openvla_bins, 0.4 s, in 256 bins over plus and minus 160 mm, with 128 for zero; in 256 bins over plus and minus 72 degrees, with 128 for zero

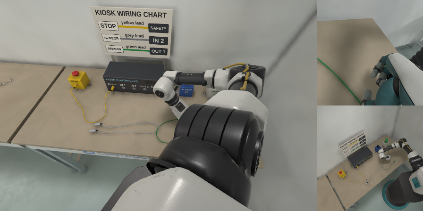R 145 44 771, 24 31 92, 65 65 -39, 15, tips 17 26 107, 17 68 108, 7 43 74, -10 40 66, -22 39 59. Base. Head -57 53. Camera 727, 0 -60 -80

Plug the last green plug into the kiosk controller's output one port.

142 199 99 125 151 148 40 128 128 128 128 128 128 128 128 128 128 128 128 128 128 128 128 128 128 128 128
